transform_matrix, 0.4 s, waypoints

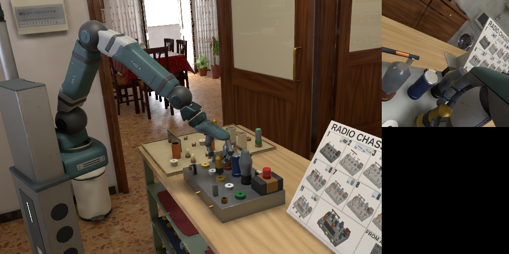R 311 -510 950, 0 0 -100, 42 -91 0, 18, tips 15 29 124, 22 61 125, 4 63 125. Base. Camera -461 -1239 1422, 64 70 -32, 72 -69 -8
matrix: 0.909 0.417 -0.001 0.311 0.417 -0.909 0.003 -0.510 0.000 -0.003 -1.000 0.950; gripper: 0.018; thumb: 0.015 0.029 0.124; index: 0.022 0.061 0.125; middle: 0.004 0.063 0.125
base: 0.000 0.000 0.000

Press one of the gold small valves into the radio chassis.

matrix: 0.908 0.418 0.001 0.312 0.418 -0.908 0.003 -0.510 0.002 -0.003 -1.000 0.946; gripper: 0.003; thumb: 0.016 0.043 0.120; index: 0.021 0.052 0.122; middle: 0.005 0.058 0.123
